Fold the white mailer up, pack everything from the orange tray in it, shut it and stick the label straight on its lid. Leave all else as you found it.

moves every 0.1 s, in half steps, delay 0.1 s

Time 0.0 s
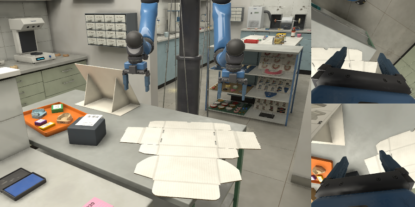C521 R477595549500600500596500471094e485555626 L586604539500600500596500471094e592571614

hold
B501501500
B505505500
B509511501
B514516501
B518521501
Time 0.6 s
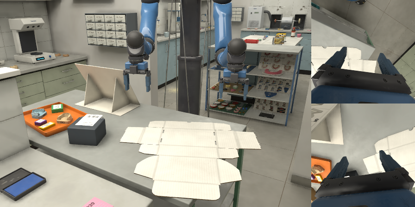C521 R479594546500600500596500471094e487555623 L587603536500600500596500471094e593571612

B522525501
B525529501
B527531501
B529533502
B530534502
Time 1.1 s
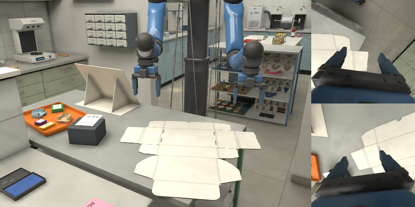C521 R491595528500600500596500471094e497555607 L599604518500600500596500471094e604571596

B531536501
B530535501
B530534502
B528532502
B526530501
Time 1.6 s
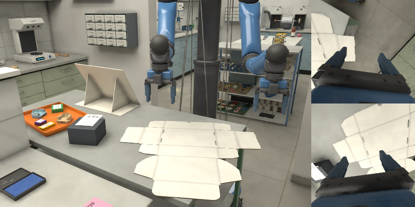C521 R506595505500600500596500472094e511555585 L614604496500600500596500472094e618571574

B522526501
B519522501
B515517501
B511513501
R497498504 B507508500
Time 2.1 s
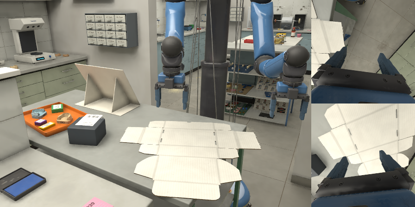C521 R515595491500600500596500472094e521555570 L624604482500600500596500472094e628571559

hold
L497496504
hold
hold
hold
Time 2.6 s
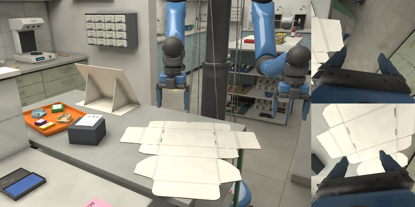C521 R515595490500600500596500472094e523555567 L624604481500600500596500472094e629571557

hold
R483496495500472502460 L481508467494522497460
R462490496499446504460 L457512437488544496460
R452490495499438504460 L448504433488552496460
R452492495502436502500 L448498443491552495500
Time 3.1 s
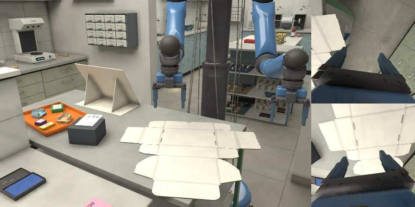C521 R511593489498600499600502499094e521554567 L619606473501600495588497452090e627568554

R455492493501436504460 L446494455491552495460
R454494495499436504460 L445490465492554497460
R456494495499436504460 L445484477494554497460
R456494495499438504460 L443476487497552495460
R456492495499438504460 L442472497499552494460
